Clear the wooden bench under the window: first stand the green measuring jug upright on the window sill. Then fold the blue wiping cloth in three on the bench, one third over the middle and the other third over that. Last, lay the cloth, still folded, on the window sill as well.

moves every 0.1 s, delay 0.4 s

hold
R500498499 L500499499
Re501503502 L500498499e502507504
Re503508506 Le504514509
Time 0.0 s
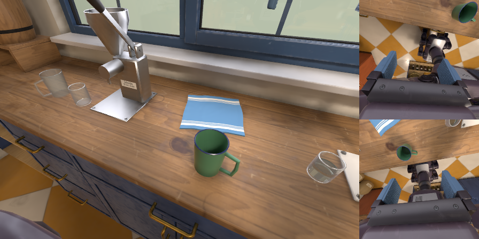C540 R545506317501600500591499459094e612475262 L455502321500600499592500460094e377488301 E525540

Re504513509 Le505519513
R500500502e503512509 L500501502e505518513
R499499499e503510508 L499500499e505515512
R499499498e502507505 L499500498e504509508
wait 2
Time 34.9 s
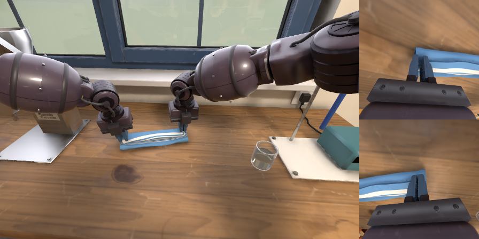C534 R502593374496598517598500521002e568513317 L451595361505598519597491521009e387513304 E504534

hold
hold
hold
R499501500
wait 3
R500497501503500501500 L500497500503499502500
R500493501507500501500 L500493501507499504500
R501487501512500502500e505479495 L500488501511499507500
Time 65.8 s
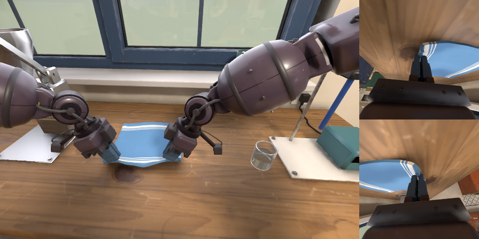C534 R492590332453588497503499400002e581498311 L453591331534594500497501600003e373508289 E504534

R500480539488500500500 L500480539487500500500
R500488548485500500500 L500487547485500500500
R499499550483500500500 L499498549484500500500
R499510544484500500500 L499510544485500500500e531517533
R499516536487500500500 L500516536487500499500e529518529
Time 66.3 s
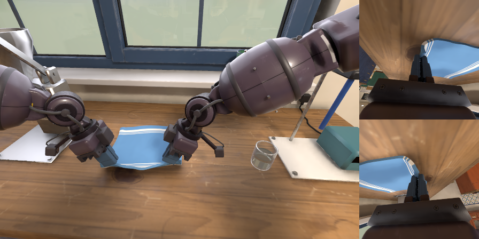C534 R492587332453588493504494400002e583499311 L453588330534594495496506600003e373507289 E504534

R500516526491500500500 L500517525491500500500
R500515517495500500500 L500515517494500500500
R500510509498500500500 L500509510
L500503503
hold
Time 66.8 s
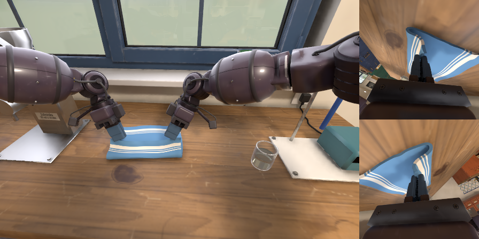C534 R492587354454583469504467406002e577519316 L452588352536589470497533594003e386514303 E504534

hold
hold
hold
R500500500
hold
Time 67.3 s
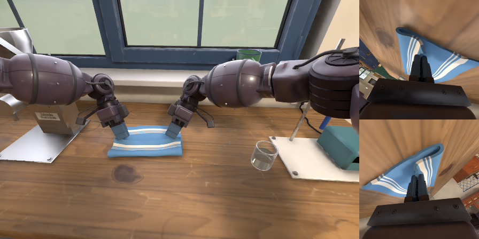C534 R492591359454582465504463407002e573525317 L452592357536587466497538593003e391518308 E504534

R499501501
hold
R500500500
hold
R501501501 L500502502
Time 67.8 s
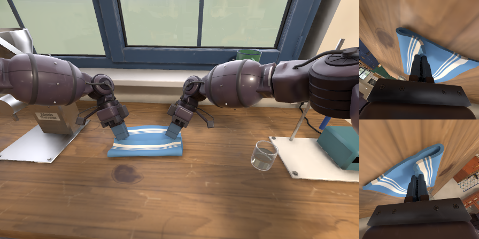C534 R492591359454582465504463407002e573525317 L452592357536587466497537593003e390518308 E504534

R500506504 L499507505
R500507505499501499524 L500508506500500500523
R500504503 L500504504
R500500500500500500500
hold
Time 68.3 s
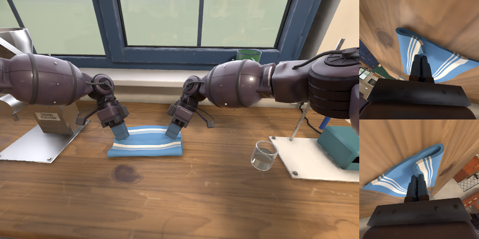C534 R492592359454582465504463407002e572526318 L452592358536587466497537593003e391518308 E504534

hold
R500501501
hold
hold
R500494501502500500500 L500495501502500500503
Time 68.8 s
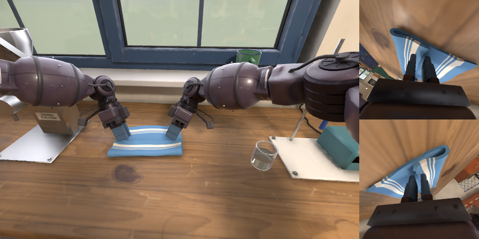C534 R492593360454582465503462407018e571527318 L452594359536587466497537593024e392519309 E504534

R500486503506500500500e504483499 L500486503506500500500
R500480513511500500505 L500480513511500501505
R500481526516500500500 L499482526516500501500
R500493539518500500500 L500493538518500500500
R500505545518500500500 L499504544517500500500
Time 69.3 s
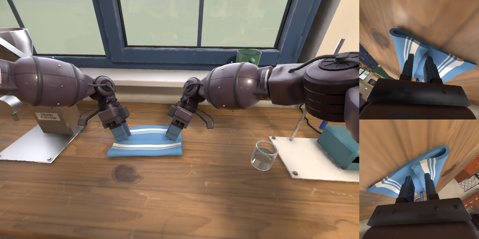C534 R492593361454582466503463407026e571527318 L452594359536587467497537593026e391519308 E504534

R499510538515500500500 L499510538515500500500e511506509
R499511527511500500500 L500511526512500500500
R499509515507500500500 L501509514507500500500
R500507506 L500506506503500500500
hold
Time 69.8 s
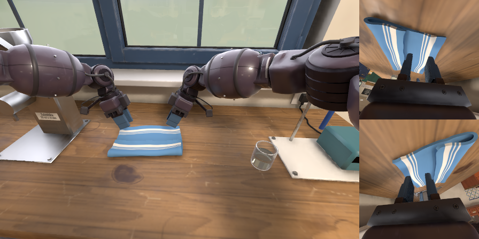C534 R491588375454588488503488401031e569522318 L452588373534593490497512599031e392517309 E504534

hold
hold
R500500500
R500502500 L500502501
R500505499499500501500 L500506501498500500500
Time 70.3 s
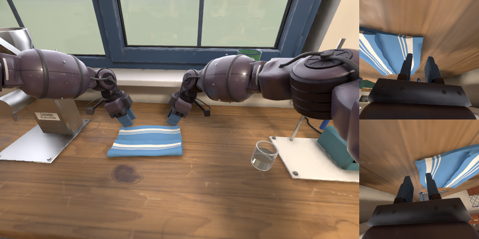C534 R491591383454589498504499400031e565526318 L451592381534594501497500600031e395518310 E504534

R499509498498500501500 L500510500497500500500
R499513498497500500500 L500513500496500500500
R499512499497500500500 L500511500497500500500
L499505500498499500500
R500501499 L500501499
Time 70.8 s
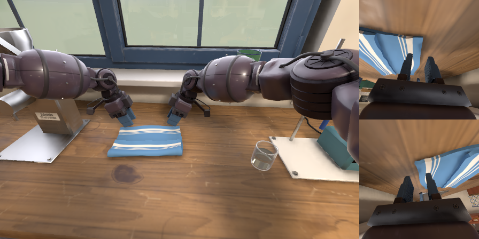C534 R491592383453588498504499400031e565527318 L451593381534594500497501600031e395519311 E504534

L500500500500500500500
hold
L500501500
R500501500 L500501500
R500502500 L500502500
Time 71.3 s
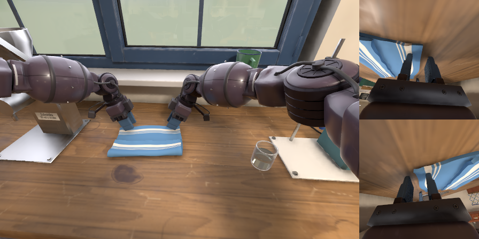C534 R491596382453588494504496400031e564530318 L451597381534594496496505600031e397522312 E504534

R500504500 L500504500
R500504500499500500493 L500504499500500500493
R500503499
R500503498500500500487 L500503498500500500487
L500503498
